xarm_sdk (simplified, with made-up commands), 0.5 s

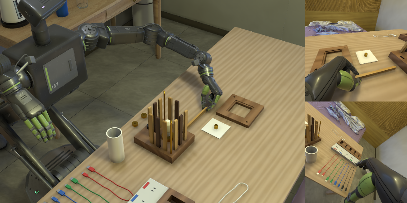R 368 -325 307, 0 0 -100, 100 0 0, 96, tips 15 -12 123, 21 106 124, 4 106 125, -13 107 122, -28 104 102. L 588 351 15, 0 -60 -80, -100 0 0, 0, tips 16 -37 123, 16 -57 124, 6 -45 63, -10 -43 56, -22 -42 51. Base. Camera 1195 -809 1128, -47 61 -64, 80 59 -3
right.set_servo_cartesian([367.7, -325.4, 307.0, -180.0, -0.1, 89.9])
right.set_gripper_position(850)
right.move_thumb(15.0, -12.0, 123.1)
right.move_index(21.1, 105.6, 124.2)
right.move_middle(4.0, 106.2, 125.3)
right.move_ring(-12.5, 106.7, 121.6)
right.move_little(-28.1, 104.4, 102.2)
left.set_servo_cartesian([588.3, 351.1, 15.0, 179.8, -37.1, -89.9])
left.set_gripper_position(0)
left.move_thumb(15.8, -36.8, 123.5)
left.move_index(16.1, -56.6, 124.4)
left.move_middle(6.3, -44.8, 62.9)
left.move_ring(-10.3, -42.8, 55.6)
left.move_little(-22.0, -42.0, 50.9)
base.move(0.0, 0.0, 0.0)

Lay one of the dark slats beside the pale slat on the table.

right.set_servo_cartesian([368.0, -325.3, 306.9, -180.0, -0.1, 89.9])
left.set_servo_cartesian([588.3, 351.0, 14.4, 179.8, -37.1, -89.9])
left.set_gripper_position(58)
left.move_thumb(15.7, -30.3, 124.4)
left.move_index(15.2, -62.9, 125.4)
left.move_middle(6.3, -41.8, 66.9)
left.move_ring(-10.3, -40.8, 61.6)
left.move_little(-21.0, -40.0, 55.8)
